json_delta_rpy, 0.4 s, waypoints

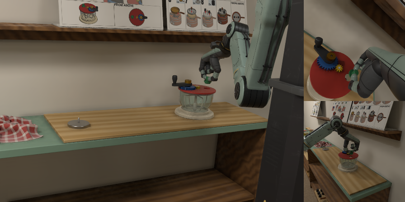R 588 -149 979, 4 0 -100, 100 0 4, 4, tips 22 40 128, 24 70 130, 8 55 76, -13 52 68. Camera -775 794 1303, 86 -43 -25, -43 -90 7

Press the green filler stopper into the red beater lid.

{"arm": {"position": {"x": -0.9, "y": 0.0, "z": -8.5}, "rotation": {"roll": -0.7, "pitch": -1.2, "yaw": -0.2}, "grip": 0.00, "thumb": {"thumb_x": 1.5, "thumb_y": 6.8, "thumb_z": -3.2}, "index": {"index_x": 1.4, "index_y": -7.2, "index_z": -3.6}, "middle": {"middle_x": 0.0, "middle_y": -0.4, "middle_z": 0.2}, "ring": {"ring_x": 0.0, "ring_y": 0.1, "ring_z": 0.0}}}
